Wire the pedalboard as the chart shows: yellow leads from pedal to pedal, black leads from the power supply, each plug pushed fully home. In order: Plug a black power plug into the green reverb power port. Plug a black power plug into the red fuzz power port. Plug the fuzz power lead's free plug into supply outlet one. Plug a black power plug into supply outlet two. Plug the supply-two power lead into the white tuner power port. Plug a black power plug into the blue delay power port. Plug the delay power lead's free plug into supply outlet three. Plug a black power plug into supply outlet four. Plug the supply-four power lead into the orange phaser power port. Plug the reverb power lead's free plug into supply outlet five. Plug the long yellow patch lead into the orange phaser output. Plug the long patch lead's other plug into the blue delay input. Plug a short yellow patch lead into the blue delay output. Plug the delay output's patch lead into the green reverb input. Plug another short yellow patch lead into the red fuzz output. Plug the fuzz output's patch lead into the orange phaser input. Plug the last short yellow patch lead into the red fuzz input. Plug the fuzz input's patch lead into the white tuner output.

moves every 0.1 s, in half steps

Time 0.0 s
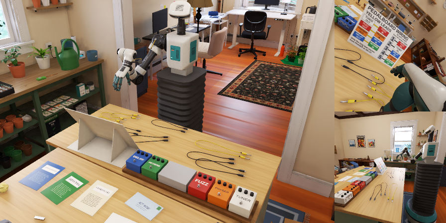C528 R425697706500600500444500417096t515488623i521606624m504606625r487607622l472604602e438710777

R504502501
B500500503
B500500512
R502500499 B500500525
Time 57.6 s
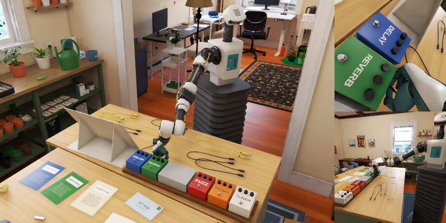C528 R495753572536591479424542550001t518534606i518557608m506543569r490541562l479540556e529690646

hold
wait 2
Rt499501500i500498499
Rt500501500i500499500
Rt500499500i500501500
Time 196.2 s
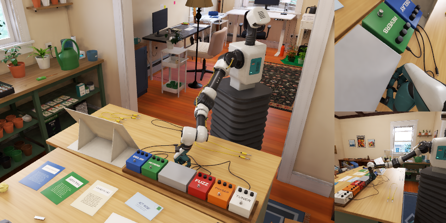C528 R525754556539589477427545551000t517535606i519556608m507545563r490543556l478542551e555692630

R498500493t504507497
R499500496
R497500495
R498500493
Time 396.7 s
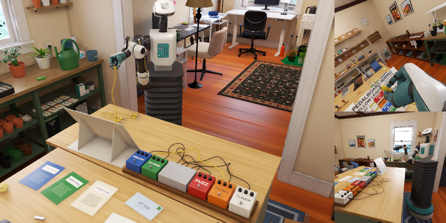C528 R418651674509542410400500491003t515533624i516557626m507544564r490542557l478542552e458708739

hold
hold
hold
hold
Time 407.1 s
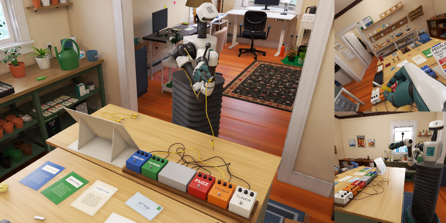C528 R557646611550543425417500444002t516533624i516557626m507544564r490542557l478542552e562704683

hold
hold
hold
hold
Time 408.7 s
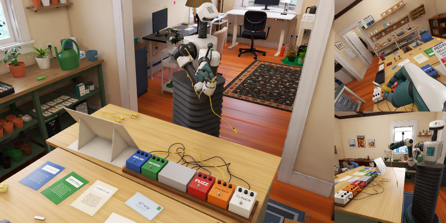C528 R559646610551542425418500443002t515533624i516557626m507544564r490542557l478542552e564704683

R499506504
R497514503500502500500
R489524503500504500500
R479528502500506500500
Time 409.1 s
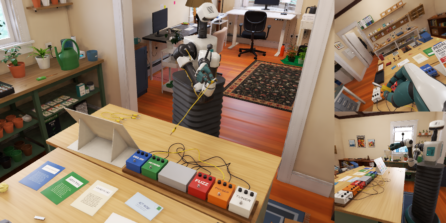C528 R558649610550542425417500444002t515534624i516557626m507544564r490542557l478542552e562706684

R463528499500510500500
R447526496500514500500
R436524497500516500500
R432524498502518501500
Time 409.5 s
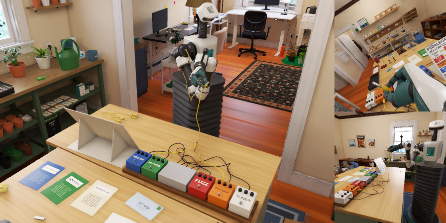C528 R550653609545542421413501450002t515534624i516557626m507544564r490542557l478542552e549711683

R432526498504520501500
R434526497504520501500
R436530497506520502500
R439532496506520500500
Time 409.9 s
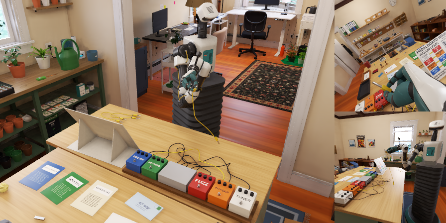C528 R534659608533545417407501463002t515534624i516557626m507544564r490542557l478542552e529714681

R440536497508522500500
R442538497508522500500
R444542498510522501500
R447544496510520501500
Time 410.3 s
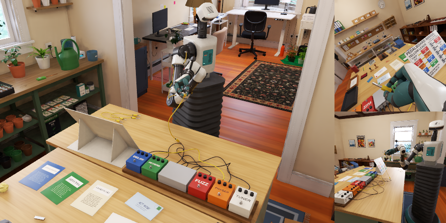C528 R522667606521549416403503477002t515534624i516557626m507544564r490542557l478542552e511714682

R449548497510520501500
R451550496510520501500
R453554496513522500500
R456554495513520500500
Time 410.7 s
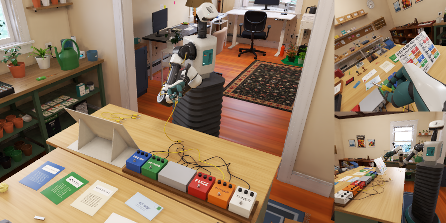C528 R512675605511555417401504489002t515534624i516557626m507544564r490542557l478542552e497711685

R457556497513520500500
R459556496513518500500
R461560497515518498500
R466562496515518498500
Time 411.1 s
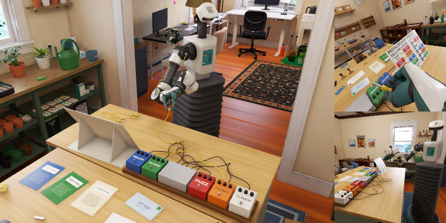C528 R503686604501561421400505503002t515534624i516557626m507544564r490542557l478542552e488708688

R470564497516518496500
R471564498516516496500
R471566498518516497500
R470566497518514497500
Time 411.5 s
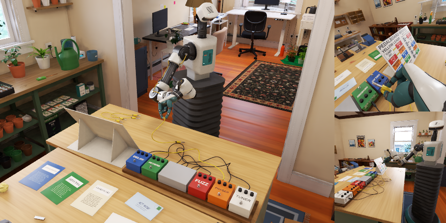C528 R496699604493570429401506515002t515534624i516557626m507544564r490542557l478542552e485708690

R471568498518514497500
R469566499518514497500
R470568501518514495500
R468566501519512493500
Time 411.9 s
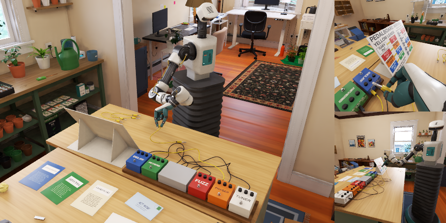C528 R488714604488579440404506527002t515534624i516557626m507544564r490542557l478542552e484708691

R468566501519510493500
R468564503519508493500
R470564503519508493500
R470564503519508491500t501508498i501492497
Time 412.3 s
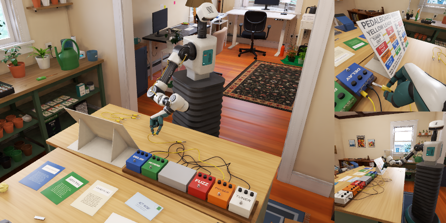C528 R482726604489586450406507533002t515534624i516557626m507544564r490542557l478542552e481706691

R468566501519508491500t501507498i501493498
R466566500519508493500t501509497i501492497m500500499r500501499
R468564495516510494500t501510497i502490497l500500499
R471558487512514495500t501511497i502488496
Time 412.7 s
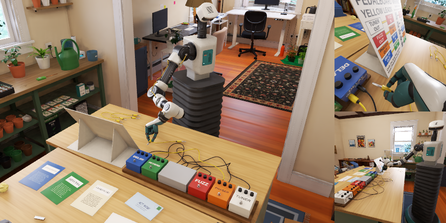C528 R475740604491593463409507540002t516534624i516557626m507544564r490543557l478542552e483706690

R473548477507516496500t501513496i502487495r500500499
R477538472503514497500t501514495i502485494m500501499
R484526476502510501500t502515495
R492516485499508502500
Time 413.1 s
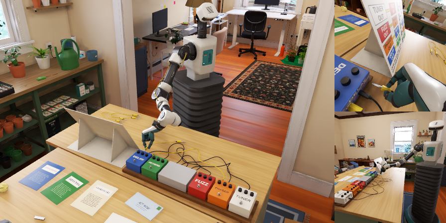C528 R470749600490594468413507549002t515534624i516556626m507545563r490543556l478542551e490707684

hold
R500502500500502500500t501510497i502490497
R499498502500500500500t501506498i501494498
Rm500499501
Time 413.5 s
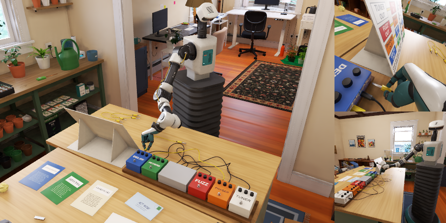C528 R469749599489594468414507550002t515534624i516557626m507545563r490543556l478542551e492707682

R502500501r500500501
Rl501500501
hold
hold
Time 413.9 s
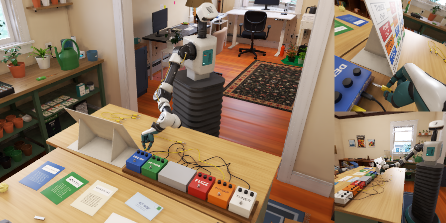C528 R469749599489594468414507550002t516534624i516557626m507545564r490543557l479542552e492707682

hold
R500500500500502500500
R499502498502502499500
R499502496502504499500
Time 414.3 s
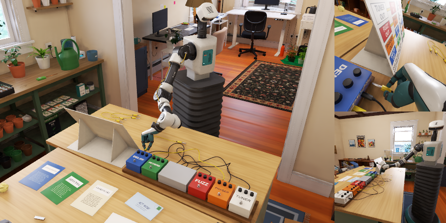C528 R469749598489594468414507551002t516534624i516557626m507545564r490543557l479542552e493706681

R500504494502504499500
R500502494
R497500495
R497500497
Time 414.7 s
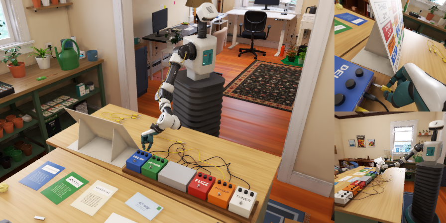C528 R469750597489595470415507553002t516534624i516557626m507545564r490543557l479542552e495705679

R497500495
R499500496
R499500496
R499502498
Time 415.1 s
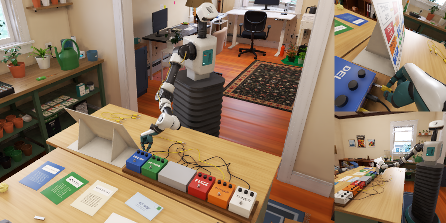C528 R468750596489595470415507553002t516534624i516557626m507545564r490543557l479542552e496705678

R499500498
R498500499
hold
hold
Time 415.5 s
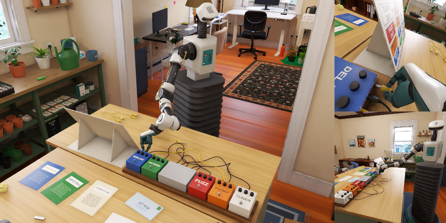C528 R468750595489595470415507553002t516534624i516557626m507545564r490543557l479542552e496705677

hold
R500500500
R501500498
R499500496
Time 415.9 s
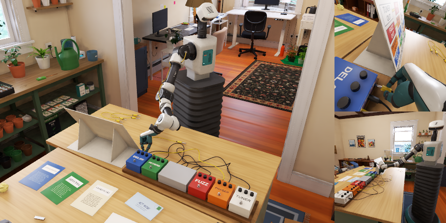C528 R467750594489595470415507553002t516534624i516557626m507545564r490543557l479542552e496704677

R497502495
R497502495
R497500495500500500500
R498500493t502509498i501492497
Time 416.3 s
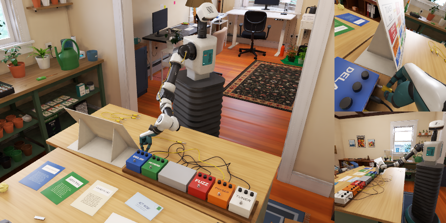C528 R467750594489595470415507553002t515534624i516557626m507545564r490543557l479542552e497704676

R496500493t503510497i502490496r500500499l500500499
R496502493t503512497i502489496m500500499
Rt504513496i502488496
Rt504514495i502487495
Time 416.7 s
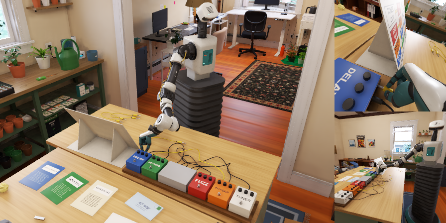C528 R466750593489595470415507553000t514535624i516556625m507545563r490543556l478542551e498703674

R499502498t505514495i502486495
Rt505513496i502487495
Rt504507499i501493498m500500501
Rt504505499i501494498m500500502r500499502l500499502
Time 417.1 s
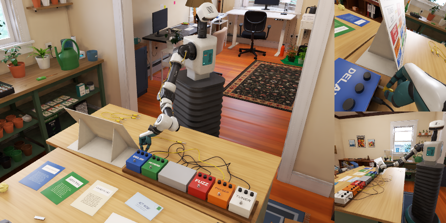C528 R466749593489595470415507553000t514535624i516556625m507545563r490543556l478542551e498703674

Rt502503499i500497499m500500501r500500501l500500501
R500504500t500500499i500499500m500500499r500500499l500500499
R503504503t500498500i500502500r500501499l500501499
R505506506t500497500i500504500
R504506507
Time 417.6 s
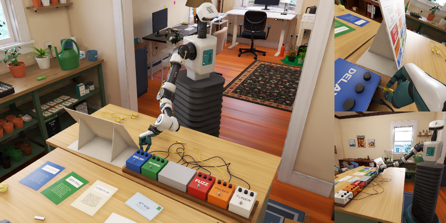C528 R466750593489595470415507552003t514533624i516558625m507545563r490543557l478542551e498703675

R504506507
hold
R503502505
hold
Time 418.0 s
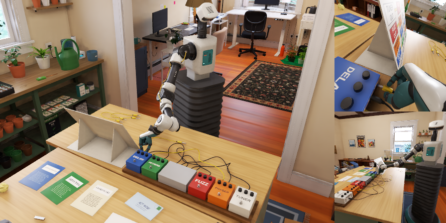C528 R467750593489595470415507553006t514531624i516560625m507545563r490543557l478542551e498704676

hold
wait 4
R500498500
hold
hold
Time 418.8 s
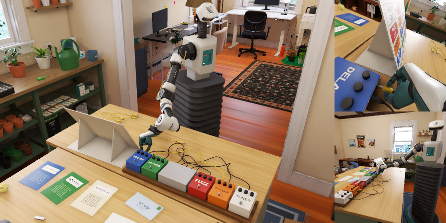C528 R467750593489595470415507553006t514531624i516560625m507545563r490543557l478542551e498704675

hold
Rt501503501i500495500m499499511r500497509l501497508
hold
Ri500495500
Rt501506499i501493498
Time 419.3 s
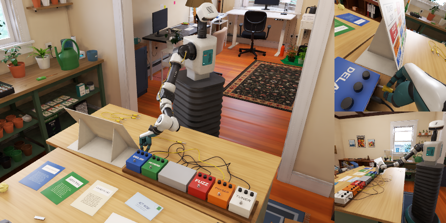C528 R467750593489595470415507553004t515532625i516558626m506543573r490540565l479539558e498704675

Rt502519493i503482492m500500498r500501498l500501499
Rt504530487i506471485m500500497r500500497l501500497
Rt504533484i506469483
Rt504533485i506468483m500500497r500500497l501500497
